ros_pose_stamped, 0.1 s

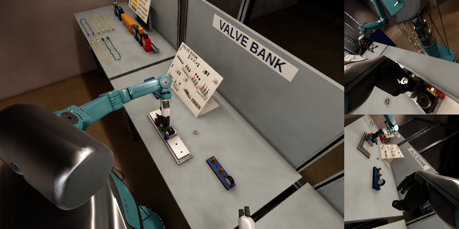R 481 -260 172, 50 18 -85, 45 78 44, 30, tips 15 24 125, 24 69 125, 6 69 125. L 459 333 108, 0 0 -100, 31 95 0, 18, tips 16 -30 124, 24 -62 126, 7 -64 125. Base. Camera 182 -229 977, 30 53 -79, 87 -49 0
right_pose: {position: {x: 0.4811, y: -0.2601, z: 0.1718}, orientation: {x: 0.285, y: 0.917, z: 0.169, w: 0.220}}
right_gripper: {position: 0.0298}
right_thumb: {thumb_x: 0.0151, thumb_y: 0.0242, thumb_z: 0.1248}
right_index: {index_x: 0.0238, index_y: 0.0691, index_z: 0.1254}
right_middle: {middle_x: 0.0064, middle_y: 0.0691, middle_z: 0.1253}
left_pose: {position: {x: 0.4588, y: 0.3332, z: 0.1076}, orientation: {x: -0.158, y: -0.987, z: 0.000, w: 0.002}}
left_gripper: {position: 0.0182}
left_thumb: {thumb_x: 0.0163, thumb_y: -0.0298, thumb_z: 0.1241}
left_index: {index_x: 0.0242, index_y: -0.0624, index_z: 0.1258}
left_middle: {middle_x: 0.0066, middle_y: -0.0636, middle_z: 0.1248}
base: {forward: 0.0000, left: 0.0000, turn_left: 0.000}

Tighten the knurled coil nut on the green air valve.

right_pose: {position: {x: 0.4807, y: -0.2599, z: 0.1722}, orientation: {x: 0.285, y: 0.917, z: 0.169, w: 0.220}}
right_gripper: {position: 0.0300}
right_thumb: {thumb_x: 0.0147, thumb_y: 0.0240, thumb_z: 0.1244}
right_index: {index_x: 0.0235, index_y: 0.0694, index_z: 0.1256}
left_pose: {position: {x: 0.4584, y: 0.3323, z: 0.1076}, orientation: {x: -0.063, y: -0.998, z: 0.001, w: 0.002}}
left_gripper: {position: 0.0200}
left_thumb: {thumb_x: 0.0161, thumb_y: -0.0291, thumb_z: 0.1242}
left_index: {index_x: 0.0241, index_y: -0.0629, index_z: 0.1256}
left_middle: {middle_x: 0.0066, middle_y: -0.0656, middle_z: 0.1248}
base: {forward: 0.0000, left: -0.0001, turn_left: 0.000}
